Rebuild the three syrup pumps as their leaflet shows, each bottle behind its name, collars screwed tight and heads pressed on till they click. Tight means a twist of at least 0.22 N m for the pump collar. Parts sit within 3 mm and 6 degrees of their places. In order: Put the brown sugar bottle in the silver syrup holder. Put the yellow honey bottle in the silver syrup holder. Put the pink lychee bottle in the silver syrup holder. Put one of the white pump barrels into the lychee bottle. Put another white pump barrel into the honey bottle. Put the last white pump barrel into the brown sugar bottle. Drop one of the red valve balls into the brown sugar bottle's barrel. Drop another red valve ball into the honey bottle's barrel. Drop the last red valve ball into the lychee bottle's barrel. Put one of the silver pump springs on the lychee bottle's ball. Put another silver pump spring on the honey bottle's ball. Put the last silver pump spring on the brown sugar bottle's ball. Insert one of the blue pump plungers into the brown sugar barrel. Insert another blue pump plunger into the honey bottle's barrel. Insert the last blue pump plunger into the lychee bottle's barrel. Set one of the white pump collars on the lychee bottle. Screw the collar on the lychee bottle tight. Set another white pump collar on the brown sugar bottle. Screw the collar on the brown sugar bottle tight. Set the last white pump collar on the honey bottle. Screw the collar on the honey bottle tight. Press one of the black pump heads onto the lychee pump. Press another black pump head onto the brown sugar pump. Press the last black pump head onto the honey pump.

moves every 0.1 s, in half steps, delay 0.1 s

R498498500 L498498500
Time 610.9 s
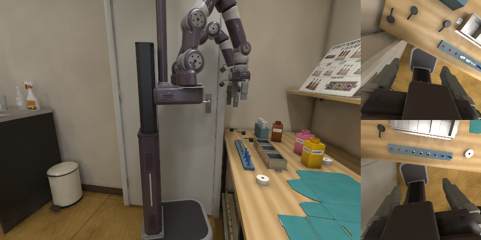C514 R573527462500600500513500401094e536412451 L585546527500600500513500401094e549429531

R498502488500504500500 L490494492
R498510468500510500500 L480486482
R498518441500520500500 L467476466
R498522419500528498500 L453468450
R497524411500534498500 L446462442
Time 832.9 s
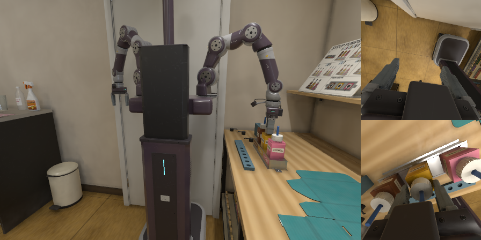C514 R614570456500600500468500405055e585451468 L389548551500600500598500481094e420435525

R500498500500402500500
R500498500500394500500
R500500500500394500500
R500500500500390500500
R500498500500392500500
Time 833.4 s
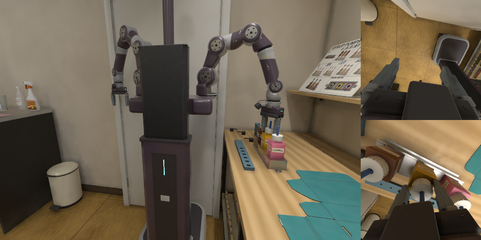C514 R614571456500600501562500421055e585451468 L389548551500600500598500481094e420435525

R500498502500392500500
R500500502500392498500
R500500500500392498500
R498498500500394500500
R498498500500394500500
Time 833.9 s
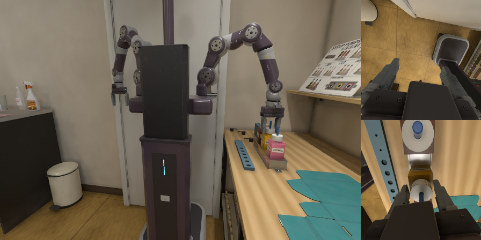C514 R614570456500600501599500514055e585451468 L389548551500600500598500481094e420435525

R500498500500390498500
R500498500500392498500
R500498500500418500500
R500498502500462500500
hold
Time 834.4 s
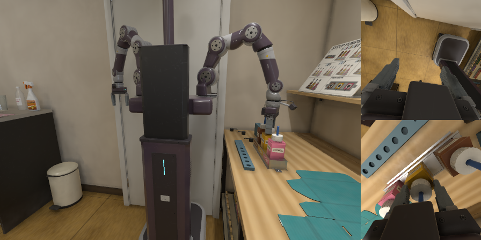C514 R614570456500600501559500581055e585451468 L389548551500600500598500481094e420435525

R498500500
R498500500500502500480
hold
hold
hold
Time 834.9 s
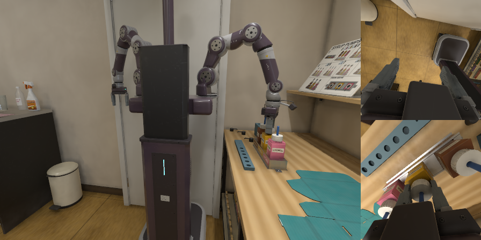C514 R614570456500600501559500581043e585451468 L389548551500600500598500481094e420435525

R500498500500524500500
R500498500500568500500
R498500502500598500500
R498500502500606500500
R498498502500606502500
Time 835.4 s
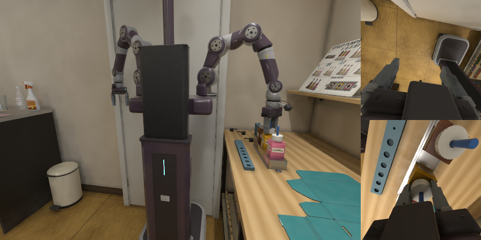C514 R614570456501600500596499528043e585451468 L389548551500600500598500481094e420435525

R498498500500610502500
R498500500500610502500
R496500501500608502500
R496498501500606502500
R496500501500608502500
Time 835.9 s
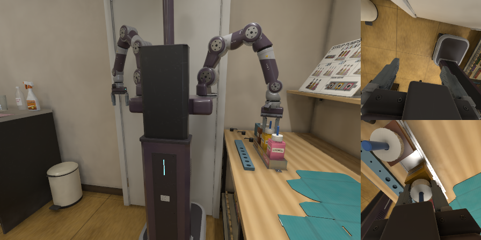C514 R614571455501600500572499431043e585451468 L389548551500600500598500481094e420435525

R498500500502608502500
R496500503502608502500
R496500503502608502500
R496500503502606502500
R498500502502608502500
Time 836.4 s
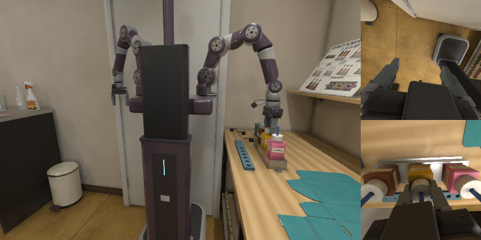C514 R614571455501600499476500403043e585451468 L389548551500600500598500481094e420435525

R498500502502608502500
R498500502502606500500
R498500502502608500500
R498500502502608500500e494504501 Le500498500
R499500504500606500500
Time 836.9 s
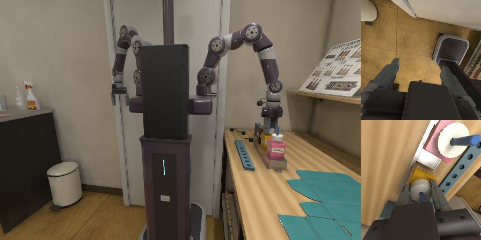C514 R614571455500600500404500472043e585451468 L389548551500600500598500481094e420434525

R499500504500608500500
R500500502502610500500
R500500502502608500500
R500500502500608500500
R500500502500606500500
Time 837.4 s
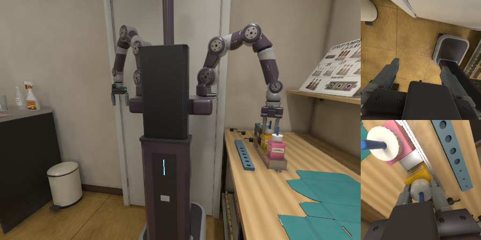C514 R614571455500600500428500569043e585451468 L389548551500600500598500481094e420434525

R498500502500608500500
R498500502500608500500
R500500500502608500500
R500500500502582502514
R500500500500538502512
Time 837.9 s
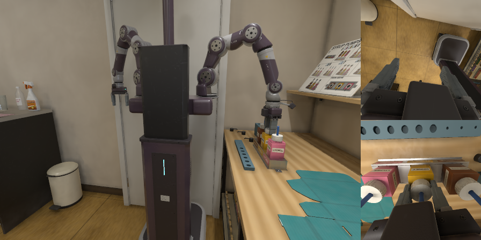C514 R614571455500600501516499599057e585452467 L389548551500600500598500481094e420434525

hold
R500498502500500500500
R500498502500476500500
R500498500500432500500
R498498500500402500500
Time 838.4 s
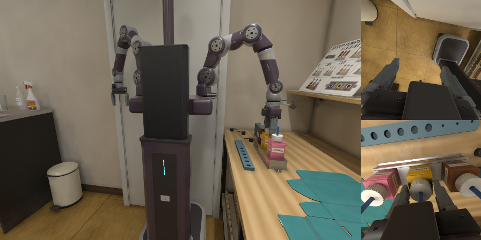C514 R614571456500600500495500600055e585452468 L389548551500600500598500481094e420434525

R498500500500394498500
R500500500500392498500
R500498500500394500500
R498498500500394500500
R498498502500392500500
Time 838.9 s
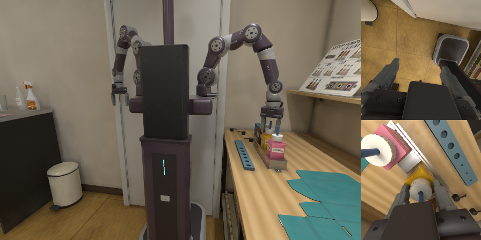C514 R614571455500600500412500547055e585452468 L389548551500600500598500481094e420434525

R498498502500394500500
R500498500500394500500
R500500500500394500500
R500500500500394500500
R500500500500392500500
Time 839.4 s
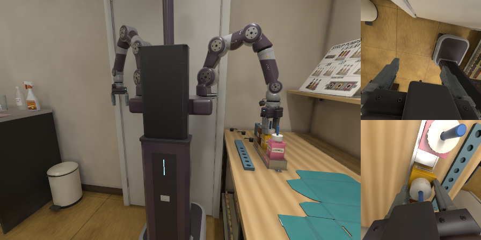C514 R614571455500600500414500449055e585452467 L389548551500600500598500481094e420434525

R498498502500394500500
R498498502498418500500
R500500500498462500500
R500500500500492500500
hold
